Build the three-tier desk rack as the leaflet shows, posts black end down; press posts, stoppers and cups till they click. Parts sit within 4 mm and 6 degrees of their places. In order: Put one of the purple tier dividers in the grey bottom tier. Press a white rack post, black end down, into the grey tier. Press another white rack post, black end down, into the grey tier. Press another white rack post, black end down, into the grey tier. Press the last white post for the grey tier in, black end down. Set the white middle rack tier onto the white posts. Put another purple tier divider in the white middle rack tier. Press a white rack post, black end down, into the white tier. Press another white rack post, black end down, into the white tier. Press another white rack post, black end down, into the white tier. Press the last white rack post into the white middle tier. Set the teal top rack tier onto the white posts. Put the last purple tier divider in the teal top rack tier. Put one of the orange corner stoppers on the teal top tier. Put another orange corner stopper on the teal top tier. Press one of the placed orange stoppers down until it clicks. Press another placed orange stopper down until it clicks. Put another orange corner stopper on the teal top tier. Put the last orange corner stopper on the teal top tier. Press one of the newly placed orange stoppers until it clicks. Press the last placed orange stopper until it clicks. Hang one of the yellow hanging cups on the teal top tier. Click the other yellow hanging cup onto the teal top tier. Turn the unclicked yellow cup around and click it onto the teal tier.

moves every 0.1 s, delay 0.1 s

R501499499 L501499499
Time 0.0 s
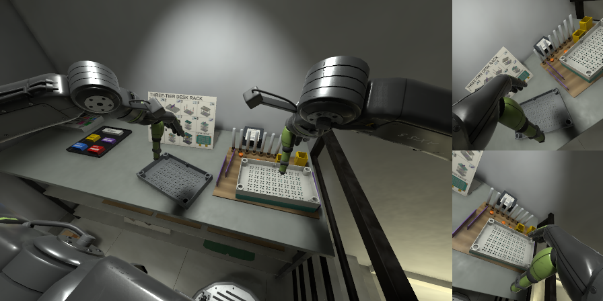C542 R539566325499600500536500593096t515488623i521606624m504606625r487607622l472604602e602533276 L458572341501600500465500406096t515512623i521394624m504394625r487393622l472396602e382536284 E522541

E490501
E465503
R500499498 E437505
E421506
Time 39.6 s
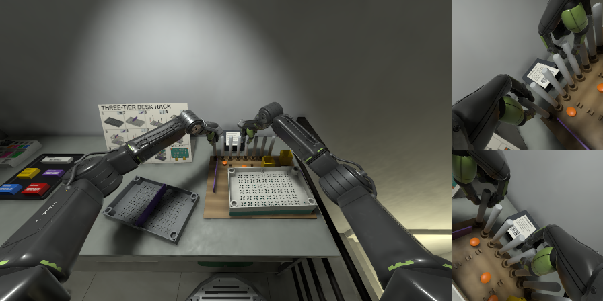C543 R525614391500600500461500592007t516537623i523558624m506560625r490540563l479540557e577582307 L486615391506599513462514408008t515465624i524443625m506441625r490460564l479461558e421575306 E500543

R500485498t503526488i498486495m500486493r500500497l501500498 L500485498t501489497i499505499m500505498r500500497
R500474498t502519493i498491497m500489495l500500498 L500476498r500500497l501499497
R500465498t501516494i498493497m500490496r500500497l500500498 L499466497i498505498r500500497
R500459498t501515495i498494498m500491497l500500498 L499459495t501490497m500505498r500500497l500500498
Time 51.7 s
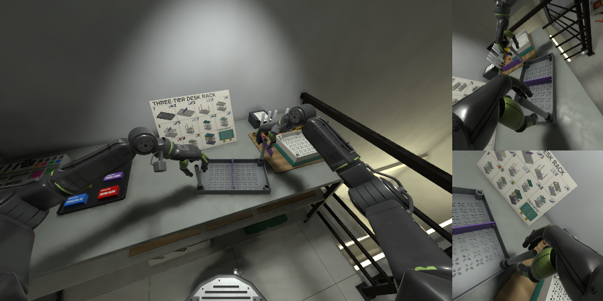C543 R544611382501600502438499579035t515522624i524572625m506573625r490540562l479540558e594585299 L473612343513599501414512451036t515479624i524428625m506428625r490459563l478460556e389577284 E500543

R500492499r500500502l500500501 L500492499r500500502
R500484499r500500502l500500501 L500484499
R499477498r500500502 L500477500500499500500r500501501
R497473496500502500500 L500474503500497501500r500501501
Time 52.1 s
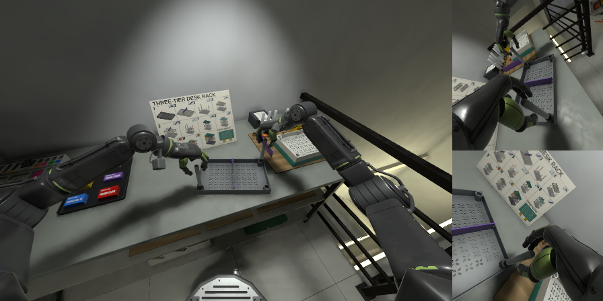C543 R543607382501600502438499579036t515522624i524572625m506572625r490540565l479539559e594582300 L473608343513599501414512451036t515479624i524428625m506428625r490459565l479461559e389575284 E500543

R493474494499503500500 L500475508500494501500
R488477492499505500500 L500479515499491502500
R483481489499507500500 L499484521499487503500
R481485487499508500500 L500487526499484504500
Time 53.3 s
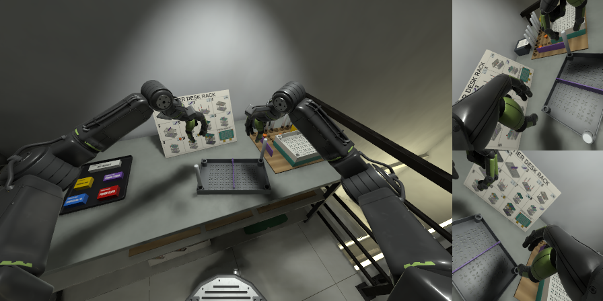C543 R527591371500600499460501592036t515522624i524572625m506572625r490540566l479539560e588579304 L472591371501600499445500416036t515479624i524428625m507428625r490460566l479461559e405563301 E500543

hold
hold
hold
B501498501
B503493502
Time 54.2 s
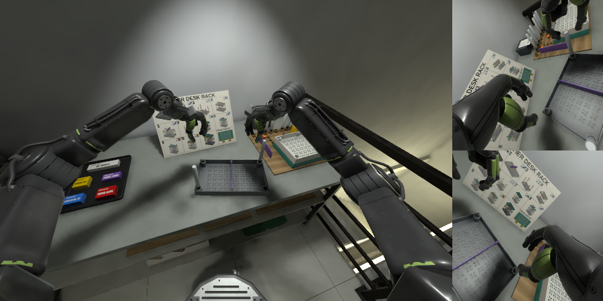C543 R528591371500600499460501592036t515522624i524572625m506572625r490540566l479539560e591579306 L473591371501600500445501416036t515479624i524428625m507428625r490460566l479461559e408563302 E500543

B516459514
B518453516
B520449518
B522445519
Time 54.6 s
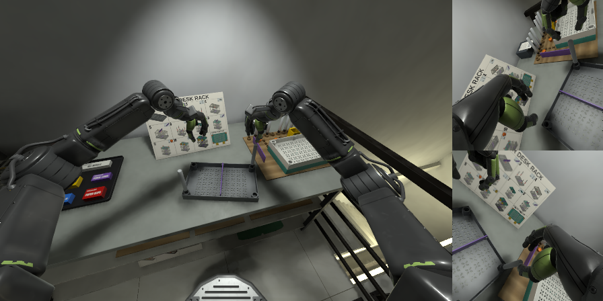C543 R528591371500600499460501592036t515522624i524572625m506572625r490540566l479539560e591579306 L473591371501600500445500416036t515479624i524428625m507428625r490460566l479461559e408563302 E500543

B524441520
B525438522
B526436523
B527434523
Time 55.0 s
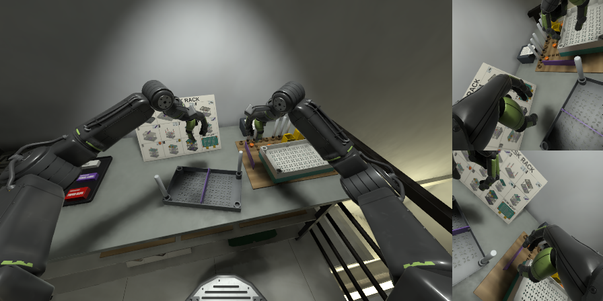C543 R527591371500600499460501592036t515522624i524572625m506572625r490540566l479539560e591578307 L473591371501600500445500416036t515479624i524428625m507428625r490460566l479461559e408563302 E500543

B527434523
B526434523
B526435522
B525437521
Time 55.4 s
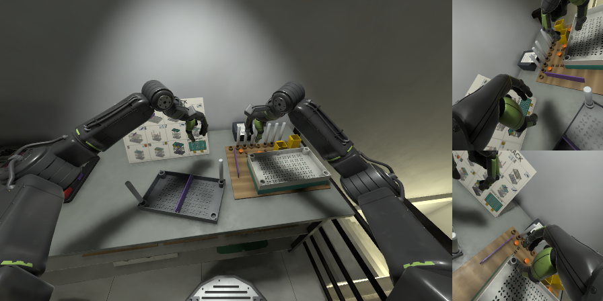C543 R527591371500600499460501592036t515522624i524572625m506572625r490540566l479539560e591578307 L472591371501600500445500416036t515479624i524428625m507428625r490460566l479461559e408563302 E500543

B524440521
B523444520
B521448518
B519452516
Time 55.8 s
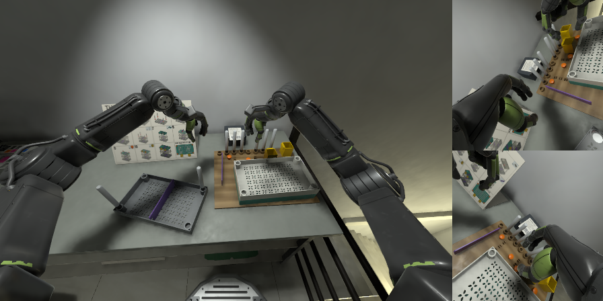C543 R527591371500600499460501592036t515522624i524572625m506572625r490540566l479539560e590578306 L472591371500600500445500416036t515479624i524428625m507428625r490460566l479461559e406563301 E500543

B517458515
B514464513
B512470510
B509477508
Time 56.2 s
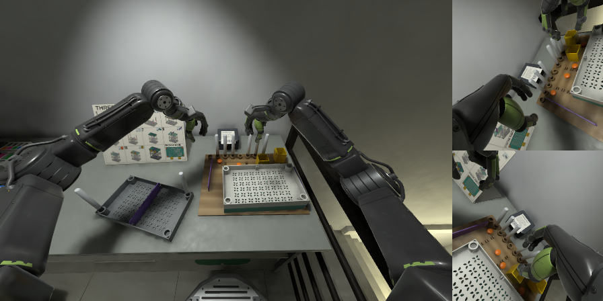C544 R527591371500600499460501592036t515522624i524572625m506572625r490540566l479539560e588578305 L472591371500600500445500416036t515479624i524428625m507428625r490460566l479461559e405563301 E500543

B506484506
B503491503
hold
hold
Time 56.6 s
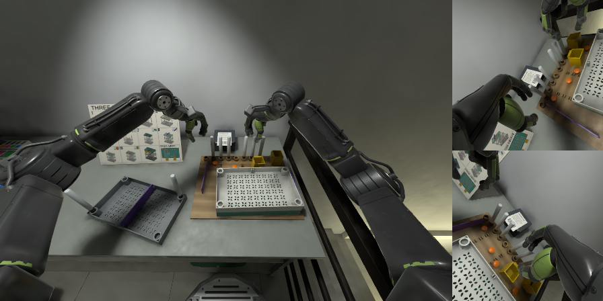C544 R527591371500600499460501592036t515522624i524572625m506572625r490540566l479539560e588578304 L472591370500600500445500416036t515479624i524428625m507428625r490460566l479461559e404563300 E500543

hold
hold
hold
hold
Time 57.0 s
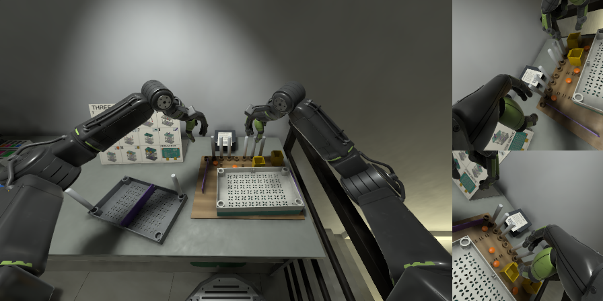C543 R527591371500600499460501592036t515522624i524572625m506572625r490540566l479539560e588579304 L473591371501600500445500416036t515479624i524428625m507428625r490460566l479461559e405563301 E500543

hold
hold
R500500505 L504500505501500499500
R498503514 L509503513503500498500
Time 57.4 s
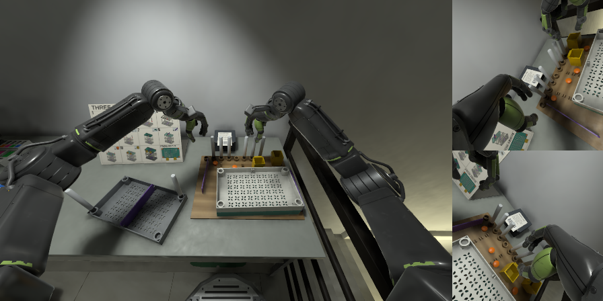C543 R527591372500600499460501592036t515522624i524572625m506572625r490540566l479539560e588578305 L473591372501600501445501416036t515479624i524428625m507428625r490460566l479461559e405564301 E500543

R495506526500501500500 L517506525505501497500
R494508534 L523508534506501496500
R495512533501501500500 L521512534506500496500
R497515527 L516516527506500497500
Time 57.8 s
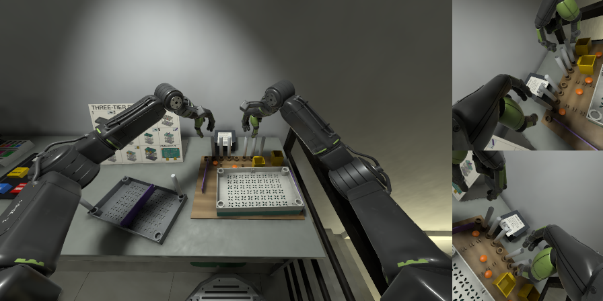C544 R524595385500600499461501592036t515522624i524572625m506572625r490540566l479539560e579576308 L481596385506599508445510417036t515479624i524428625m507428625r490460566l479461559e415567306 E500543

R499515516 L511515516
R500511506 L506511507502500499500
R500506501 L502505501
hold
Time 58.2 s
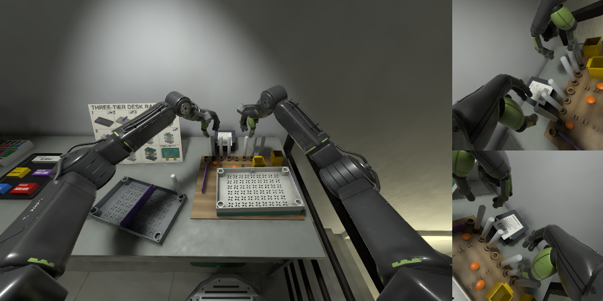C544 R524600390500600499461501592036t515522624i524572625m506572625r490540566l479539560e576577309 L484601390508599511445514418036t515479624i524428625m507428625r490460566l479461559e419569307 E500543

hold
L501499499
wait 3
R502499499
hold
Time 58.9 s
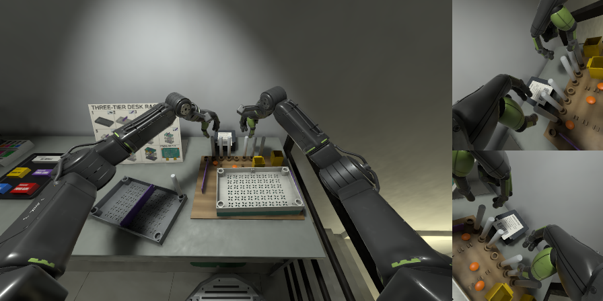C544 R524601390500600500461500592036t515522624i524572625m506572625r490540566l479539560e576577309 L484601390508599511445514418036t515479624i524428625m507428625r490460566l479461559e419570307 E500543

hold
R501499498
hold
R501501498 L501501498
R500505499 L501505498
R499512499 L500512498
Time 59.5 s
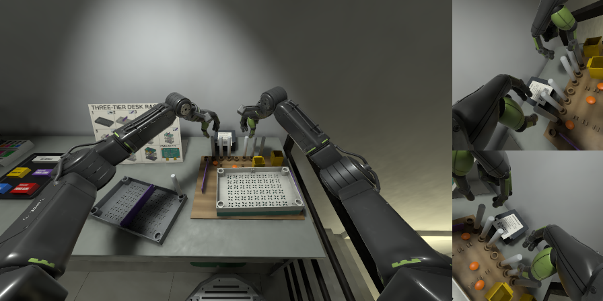C544 R524601390500600500461500592036t515522624i524572625m506572625r490540566l479539560e577578309 L484602390508599511445514418036t515479624i524428625m507428625r490460566l479461559e419570307 E500543

R499518498 L501519499
R500521498 L501522499
R501521499 L502522498
R501517499 L501517498
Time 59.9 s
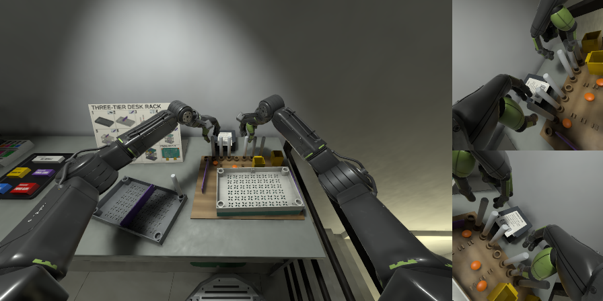C544 R524609390500600500461500592036t515522624i524572625m506572625r490540566l479539560e576582307 L484610390508599511445514418036t515479624i524428625m507428625r490460566l479461559e419575305 E500543

R500512499 L501511498e501503499
R500506499 L501505498
R501502499
hold
